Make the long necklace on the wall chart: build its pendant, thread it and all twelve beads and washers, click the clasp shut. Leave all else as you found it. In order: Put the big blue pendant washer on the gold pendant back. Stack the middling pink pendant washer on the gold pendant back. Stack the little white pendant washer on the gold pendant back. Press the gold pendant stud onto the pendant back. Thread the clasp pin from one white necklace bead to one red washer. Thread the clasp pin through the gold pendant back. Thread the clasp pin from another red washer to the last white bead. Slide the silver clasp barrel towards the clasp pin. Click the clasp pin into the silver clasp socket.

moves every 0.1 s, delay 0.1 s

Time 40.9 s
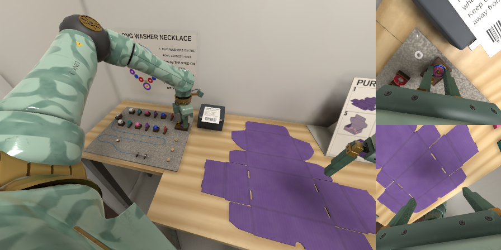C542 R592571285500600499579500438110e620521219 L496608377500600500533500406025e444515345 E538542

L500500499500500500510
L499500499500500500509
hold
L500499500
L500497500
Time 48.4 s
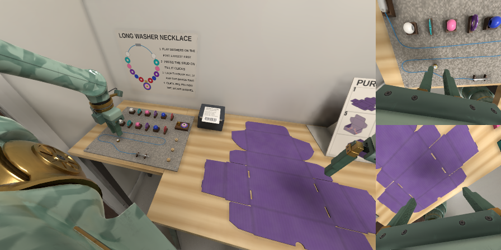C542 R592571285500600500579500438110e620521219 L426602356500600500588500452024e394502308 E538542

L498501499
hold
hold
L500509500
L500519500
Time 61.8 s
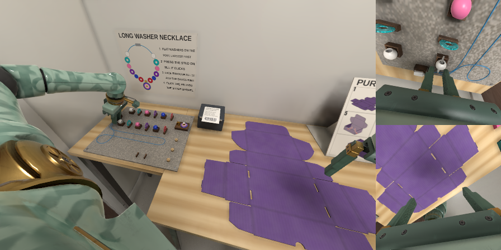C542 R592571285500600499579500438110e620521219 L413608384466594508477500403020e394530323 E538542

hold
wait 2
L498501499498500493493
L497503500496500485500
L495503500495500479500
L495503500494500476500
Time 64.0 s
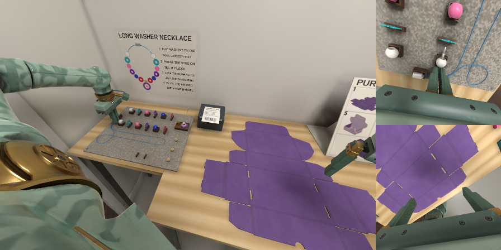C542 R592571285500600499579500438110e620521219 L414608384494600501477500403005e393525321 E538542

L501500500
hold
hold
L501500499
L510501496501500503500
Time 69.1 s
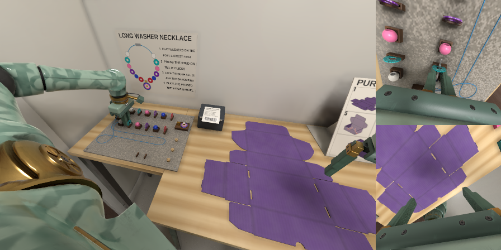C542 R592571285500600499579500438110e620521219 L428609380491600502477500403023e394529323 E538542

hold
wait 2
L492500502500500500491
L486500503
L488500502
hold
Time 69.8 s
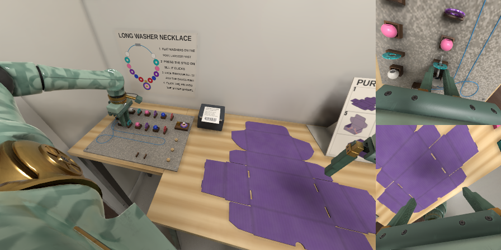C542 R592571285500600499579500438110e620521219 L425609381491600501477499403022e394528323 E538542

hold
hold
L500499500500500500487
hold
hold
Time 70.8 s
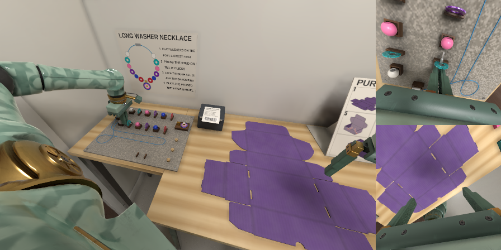C542 R592571285500600499579500438110e620521219 L426609381490599502477499403004e394529323 E538542

L501500499500500500537
hold
hold
hold
hold
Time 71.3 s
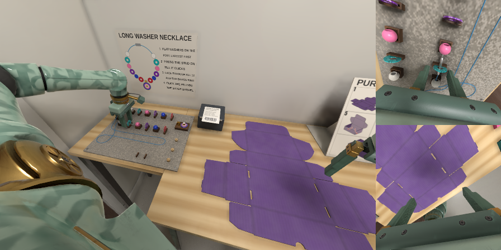C542 R592571285500600499579500438110e620521219 L428608380489599502477500403041e394529323 E538542

L500500500
hold
hold
hold
L511500497
L520501494
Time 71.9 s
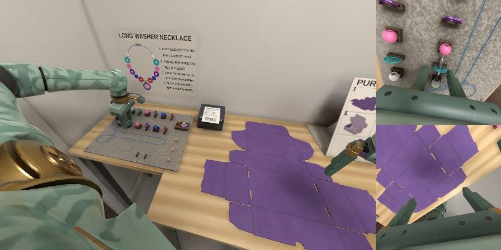C542 R592571285500600499579500438110e620521219 L430609380489599502477500403041e394531324 E538542

L516502495
L506501498
L500500500500500499500
hold
hold
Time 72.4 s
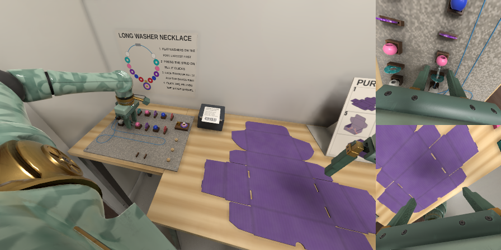C542 R592571285500600499579500438110e620521219 L433609379490599502477500403041e395534324 E538542

L500499500500500500460
hold
L500499499
hold
hold
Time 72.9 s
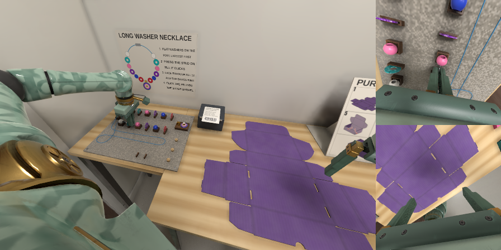C542 R592571285500600499579500438110e620521219 L434609379490599502477500403004e395533324 E538542

hold
hold
hold
L500500499
hold
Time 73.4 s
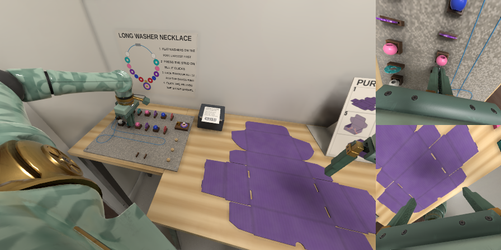C542 R592571285500600499579500438110e620521219 L434609379490599502477500403004e395533324 E538542

hold
L500500500
hold
hold
L503498499499500497500
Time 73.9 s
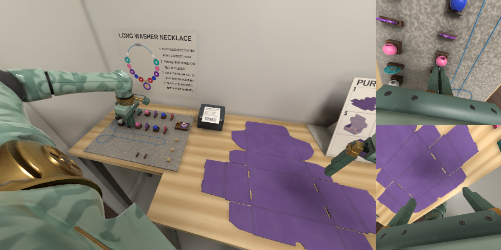C542 R592571285500600499579500438110e620521219 L434609379490599502477500403004e395534324 E538542

L506497499499499495500
L504498499
L501500499500500500510
L500501499500501501509
hold
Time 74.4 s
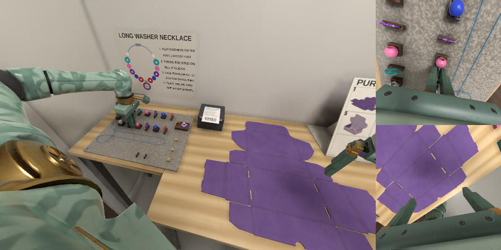C542 R592571285500600499579500438110e620521219 L435609378493600501478499403014e395533324 E538542

hold
L499499500
L497499500501500502500
L495500501501500504500
hold
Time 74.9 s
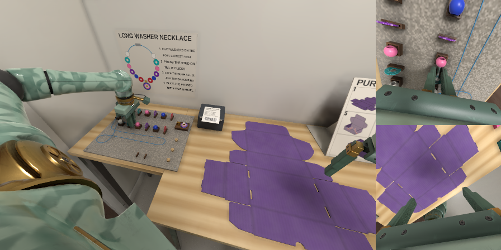C542 R592571285500600499579500438110e620521219 L434609379490600502477500403013e395534324 E538542

hold
L499500499
L499500499500500500487
hold
hold
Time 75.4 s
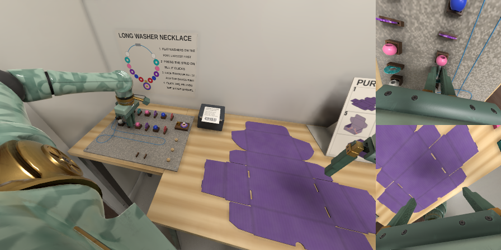C542 R592571285500600499579500438110e620521219 L434609379490599502477499403005e395534324 E538542

hold
L501499500500500499500
L501497500500500498500
L504497499499499498500
L509498497
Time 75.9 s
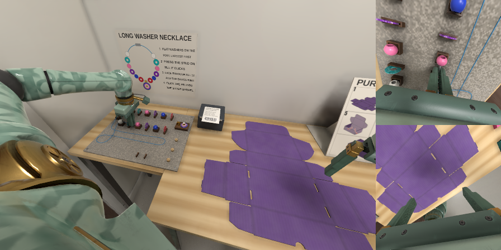C542 R592571285500600499579500438110e620521219 L434609379491600502478500403005e395533324 E538542

L509500497500500498500
L505501498500501497500
L501500500499500497510
L500500500499500498509
L500500500500500499500
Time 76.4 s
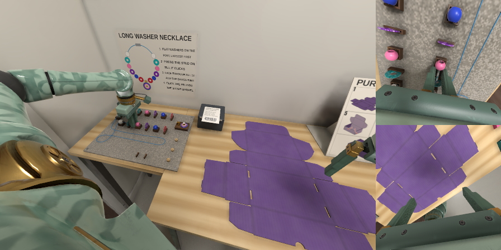C542 R592571285500600499579500438110e620521219 L437609378496600500478499402014e395534324 E538542

hold
L496499500
L490500501501500502500
L488500502501500503500
L493501501
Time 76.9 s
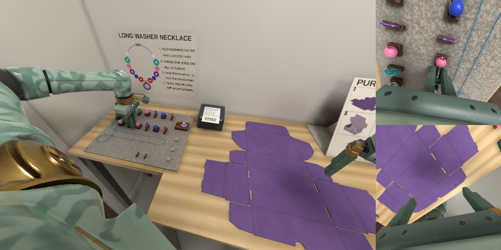C542 R592571285500600499579500438110e620521219 L434609379494600501478500403014e395532324 E538542

hold
hold
L500499500500500500487
hold
hold
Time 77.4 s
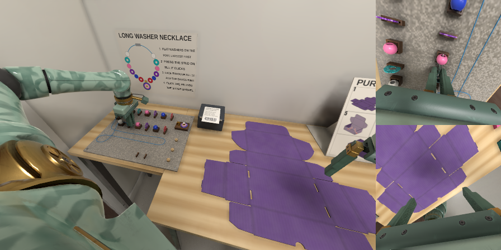C542 R592571285500600499579500438110e620521219 L433609379493600501478499403005e395532324 E538542

L500500499
L501500499
L507498498500500502500
L512497497500500503500
L509498498501500501500
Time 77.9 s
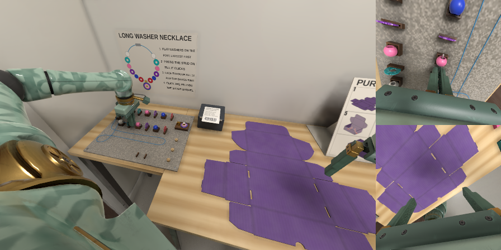C542 R592571285500600499579500438110e620521219 L436609378491600501478499403005e395535325 E538542

L504500499500500499516
L500500499500500498500
hold
L500500500
hold
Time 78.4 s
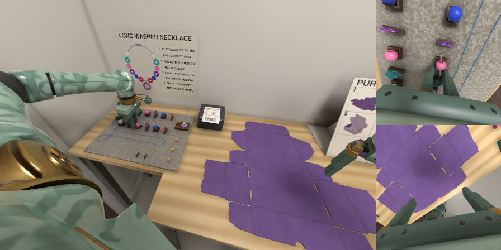C542 R592571285500600499579500438110e620521219 L437609378493600501478500403021e395535325 E538542

hold
hold
L492500501500500500493
L486500502
L489501502
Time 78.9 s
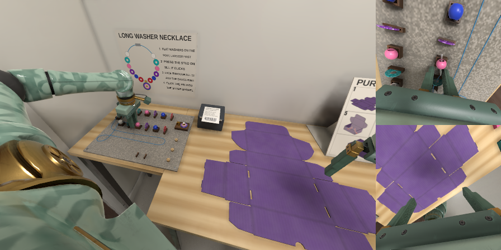C542 R592571285500600499579500438110e620521219 L434609379493600501478500402014e395532324 E538542

hold
hold
L500500499500500500487
hold
hold
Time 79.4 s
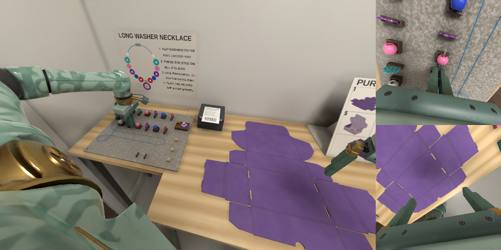C542 R592571285500600499579500438110e620521219 L433609379493600501478500402005e395532324 E538542

hold
L501499499500500501500
L507497497501500506500
L512495497502500512500
L509495498503500512500
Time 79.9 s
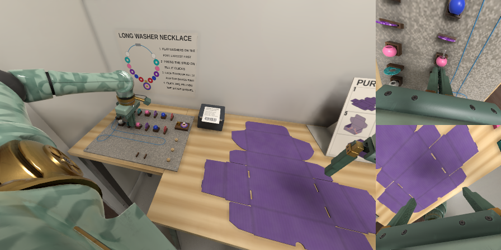C542 R592571285500600499579500438110e620521219 L436608378484599502478499403005e395539326 E538542

L503498500502500508527
hold
hold
hold
L502500499
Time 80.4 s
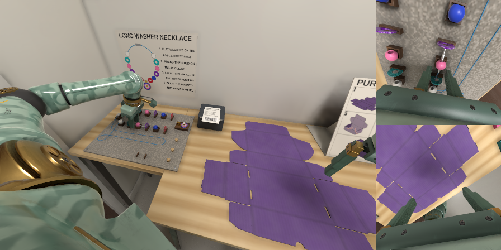C542 R592571285500600499579500438110e620521219 L437608378478597504477499403032e397547326 E538542

L511501497500500499500
L520502495500500497500
L522503495500500497500
L518502495499500497500
L510501497
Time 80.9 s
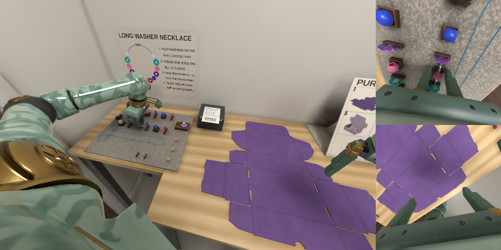C542 R592571285500600499579500438110e620521219 L445609376481598504477500403032e399553327 E538542

hold
hold
hold
L500500500500500500469
hold
hold
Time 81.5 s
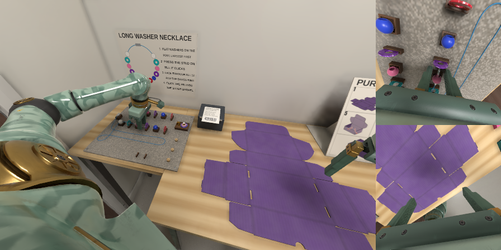C542 R592571285500600499579500438110e620521219 L446609376482598503477499403014e400555328 E538542

hold
hold
hold
L500498499499500495500
L501498499498500491500e490480495
L501497499498500489500
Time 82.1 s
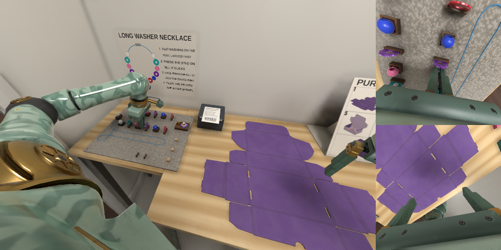C542 R592571285500600499579500438110e620521219 L447609376488599502477499403005e398551327 E538542

L503497499498500489500
L508498498499500493500
L511498497
L508500498500500502500
L503501499501500503510
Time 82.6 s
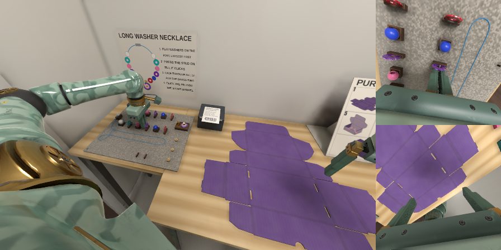C542 R592571285500600499579500438110e620521219 L450608375497600500477499403005e398549327 E538542

L500501500501500502509
L500500499
hold
L499499500500500501500
L492500502501500505500
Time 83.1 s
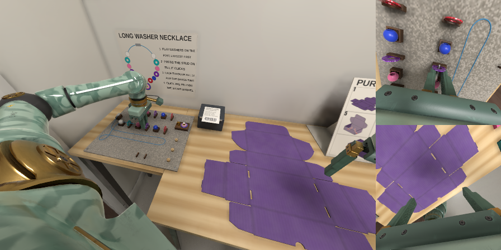C542 R592571285500600499579500438110e620521219 L450609375495600501477500403014e398551327 E538542

L487500503502500509500
L490500502502500507500
L496500500
hold
hold
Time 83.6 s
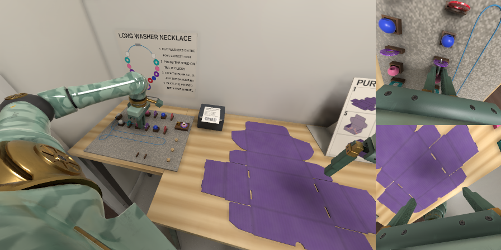C542 R592571285500600499579500438110e620521219 L446609376486599503477500403014e399551327 E538542

L500500500
L500500500500500500487
hold
hold
hold
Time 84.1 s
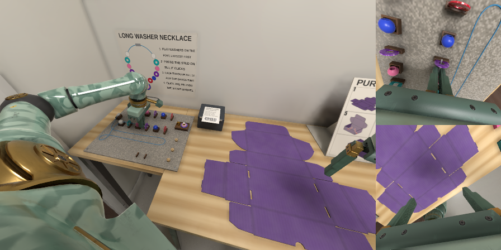C542 R592571285500600499579500438110e620521219 L446609376486599503477500403004e399551327 E538542

L500499499499500499500
L501498499499500496500
L505497499499500495500
L510498497
L511500497
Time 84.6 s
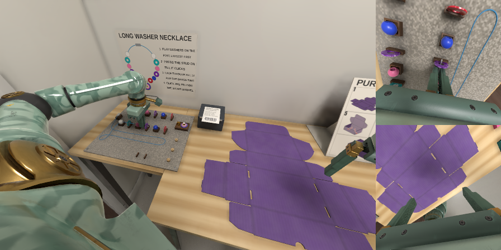C542 R592571285500600499579500438110e620521219 L448608376491600502477500403004e398550327 E538542

hold
L501501500500500499518
hold
hold
hold
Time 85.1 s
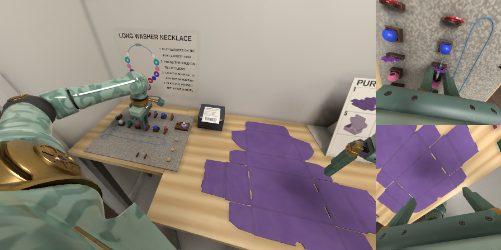C542 R592571285500600499579500438110e620521219 L450609375492600501477500403022e399552328 E538542

hold
L500499499
hold
hold
hold
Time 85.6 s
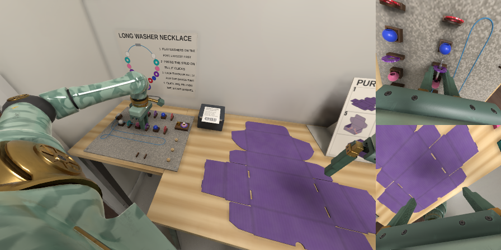C542 R592571285500600499579500438110e620521219 L450609375492600501477500403022e399552328 E538542

L492500502500500500491
L486500503500500501500
L489500502
hold
hold
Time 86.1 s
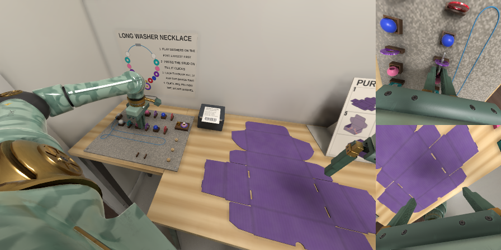C542 R592571285500600499579500438110e620521219 L446609376491600501477499403013e397549327 E538542

hold
L499500500500500500487
hold
L500500499
hold
L504498498
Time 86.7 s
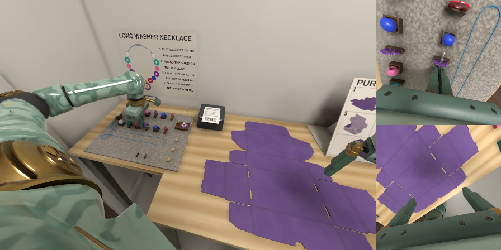C542 R592571285500600499579500438110e620521219 L446609376491600501477499403005e397549327 E538542

L511497497500500502500
L513497497501500502500
L508499499
L502500499500500500537
hold
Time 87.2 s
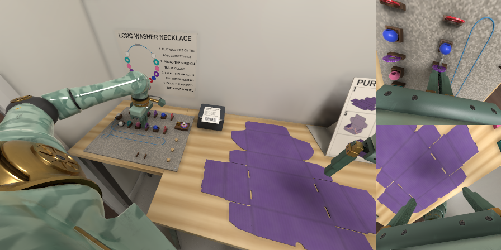C542 R592571285500600499579500438110e620521219 L450608375489599502477500403005e400554328 E538542

hold
hold
hold
hold
hold
L511501497
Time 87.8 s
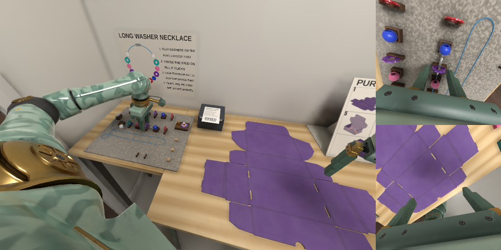C542 R592571285500600499579500438110e620521219 L450609375489599502477499403042e400554328 E538542

L520502495
L516501496
L506500498
hold
hold
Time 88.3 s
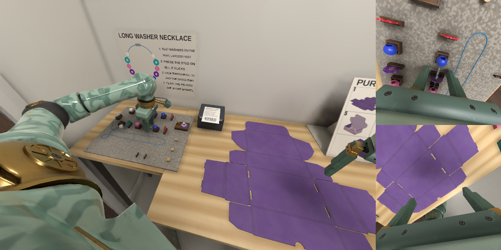C542 R592571285500600499579500438110e620521219 L456609374489599502477499403042e404558330 E538542

L500500500500500500460
hold
hold
hold
hold
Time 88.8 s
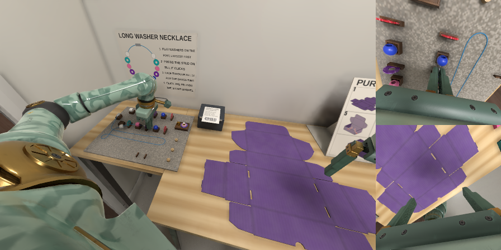C542 R592571285500600499579500438110e620521219 L456609374489599502477499403004e404558330 E538542

hold
L502498499500500497500
L504496499499500495500e496499497
L503497499e498501498
L501501499500500500510e501504500
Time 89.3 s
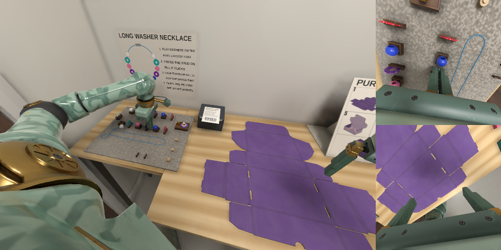C542 R592571285500600499579500438110e620521219 L457609373494600501477500403004e403558330 E538542

L500501499500500501509
hold
L500499500
hold
L497500500501500502500
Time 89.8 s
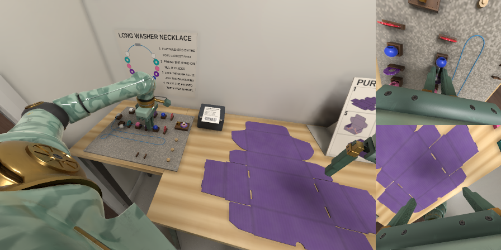C542 R592571285500600499579500438110e620521219 L457609373493600501477499403013e403559330 E538542

L495500501501500503500
L496500500
L498500500500500501500
hold
hold
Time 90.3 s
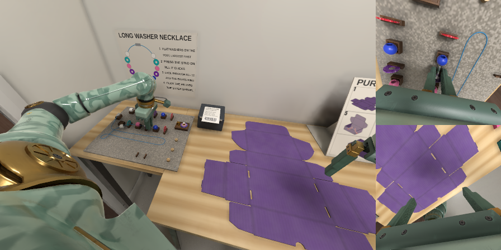C542 R592571285500600499579500438110e620521219 L456609374490599502477499403013e403558330 E538542

L500500499
L500500499500500500487
hold
hold
hold
L500498500500500499500
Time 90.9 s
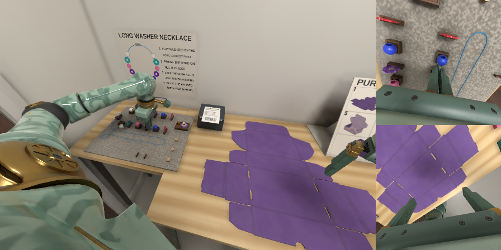C542 R592571285500600499579500438110e620521219 L456609374490599502477499403005e403558330 E538542

L501497500500500498500
L504497498500500498500
L509498497500500498500
L510499497499500498500
L506501499499500497500
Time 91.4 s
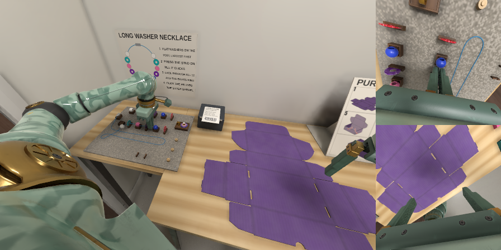C542 R592571285500600499579500438110e620521219 L459608373493600501477500403005e404559330 E538542

L501501500500500497510
L499500500500500498509
hold
hold
L496500500500500501500
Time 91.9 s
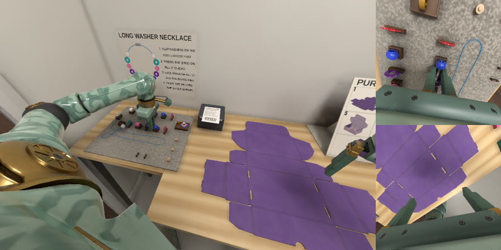C542 R592571285500600499579500438110e620521219 L459609373496600501477500403014e403559330 E538542

L490501502500500502500
L488501502501500502500
hold
L498500499500500501500
hold
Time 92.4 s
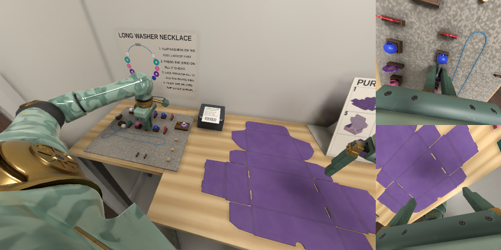C542 R592571285500600499579500438110e620521219 L456609374493600501477500403014e402557329 E538542

L500500500500500500487
hold
hold
hold
L504499499500500501500
